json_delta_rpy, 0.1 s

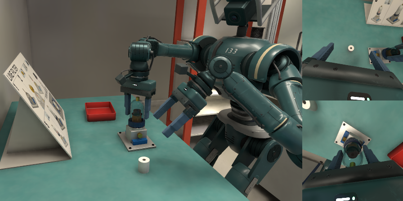R 496 66 106, 0 0 -100, 67 -74 0, 62. L 495 259 151, 67 -15 -73, -22 -98 0, 110. Base. Camera 778 801 405, -39 -87 -30, -92 39 6

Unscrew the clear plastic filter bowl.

{"right": {"position": {"x": -0.1, "y": -0.1, "z": 0.7}, "rotation": {"roll": -0.2, "pitch": -0.1, "yaw": -11.8}}}
